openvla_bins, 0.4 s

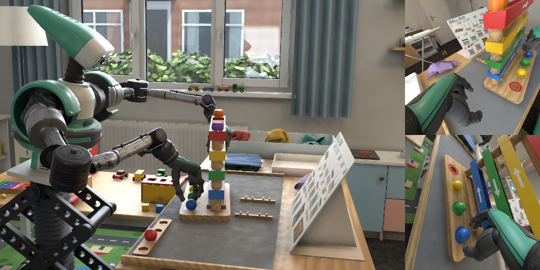R -41 192 1536, 21 98 -5, 72 -12 68, 46, tips 15 16 124, 24 77 125, 6 77 125, -10 40 66, -21 39 59. L 55 61 1918, -25 96 -14, -81 -12 57, 32, tips 14 -14 124, 15 -80 125, 6 -44 74, -10 -40 66, -21 -39 59. Base. Camera 549, 1 -98 -19

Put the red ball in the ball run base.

103 126 86 144 134 141 122 128 128 128 128 128 128 128 128 128 128 128 128 128 128 128 128 128 128 128 128 128 87 128 128 128 128 128 128 128 128 128 128 128 128 128 128 128 128 128 128
